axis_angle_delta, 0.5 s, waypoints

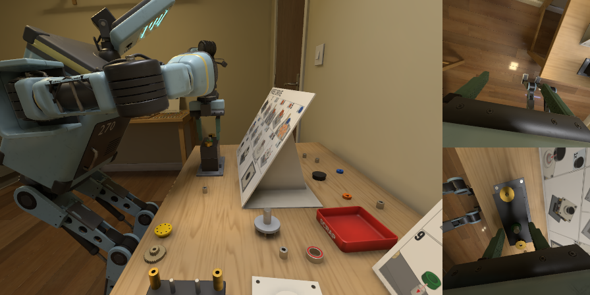R 485 -73 119, 0 0 -100, 100 -1 0, 50. L 448 363 248, 0 0 -100, 0 -100 0, 110. Base. Camera 570 -757 297, -6 95 -30, 100 5 -5

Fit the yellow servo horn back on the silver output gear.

right position: -0.6 -2.9 3.1
left position: 0.0 0.0 0.0
base: 0.0 0.0 0.0
